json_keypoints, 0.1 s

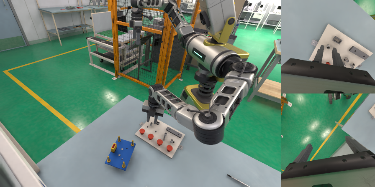R 377 -317 359, 0 0 -100, 0 100 0, 110. L 359 119 49, 0 0 -100, -86 51 0, 28. Base. Camera 565 616 647, -20 -76 -61, -98 21 6
{"right": {"points": [376.8, -317.3, 479.2, 376.7, -382.3, 359.2, 376.9, -252.3, 359.1]}, "left": {"points": [359.4, 119.3, 169.3, 338.6, 131.6, 49.4, 379.8, 107.4, 49.3]}, "base": [0.0, 0.0, 0.000]}

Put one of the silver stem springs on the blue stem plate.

{"right": {"points": [376.6, -317.6, 479.1, 376.6, -382.6, 359.1, 376.7, -252.6, 359.1]}, "left": {"points": [359.7, 120.5, 157.9, 338.9, 132.8, 38.0, 380.0, 108.7, 37.8]}}
